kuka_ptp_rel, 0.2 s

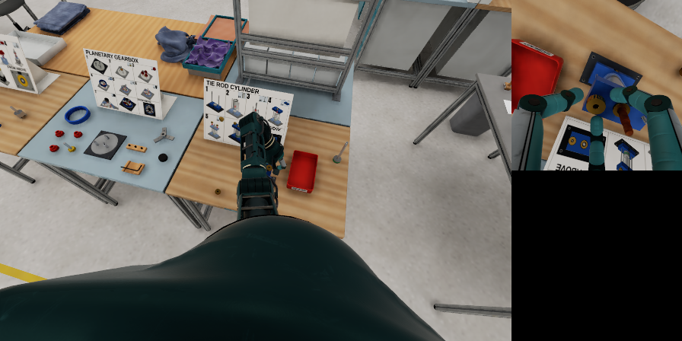R joints -15 36 55 -38 -105 -72, 545 58 959, 0 0 -100, 13 99 0, 41, tips 0 -29 152, 25 15 152, -25 15 152. Torso joints 842. Base. Camera 95 15 1720, 48 11 -87, 21 -98 0

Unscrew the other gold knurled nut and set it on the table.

PTP_REL {A1 1.38, A2 4.97, A3 -9.59, A4 6.13, A5 -5.09, A6 17.00}
